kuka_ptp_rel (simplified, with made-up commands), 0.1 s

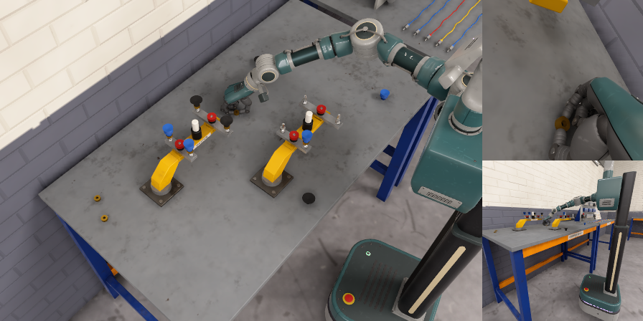R joints 87 24 -112 58 99 -31 2, 725 -72 855, 0 1 -100, 85 53 0, 7, tips 18 30 106, 18 61 107, 6 43 73, -10 40 65, -21 40 59. Torso joints 691. Base. Camera 151 895 2155, 29 -50 -82, -88 -48 -2

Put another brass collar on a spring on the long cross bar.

GRIP(0.0)
SET_little({little_x 0.2, little_y 0.0, little_z -1.5})
